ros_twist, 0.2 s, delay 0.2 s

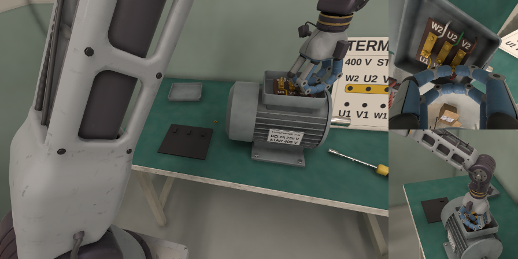R 789 -364 229, -1 1 -100, 51 -86 -2, 5, tips 19 -10 130, 18 11 131, -18 6 129, -18 -6 129. Base. Camera 275 -215 535, 70 23 -68, 25 -96 -7

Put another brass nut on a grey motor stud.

twist: {linear: {x: -0.002, y: 0.009, z: 0.001}, angular: {x: 0.23, y: 0.18, z: -0.64}}
gripper: {position: 0.000}
thumb: {thumb_x: 0.000, thumb_y: 0.000, thumb_z: 0.000}
index: {index_x: 0.000, index_y: 0.000, index_z: 0.000}
middle: {middle_x: 0.000, middle_y: 0.000, middle_z: 0.000}
ring: {ring_x: 0.000, ring_y: 0.000, ring_z: 0.000}
cmd_vel: {linear: {x: 0.000, y: 0.000}, angular: {z: 0.00}}
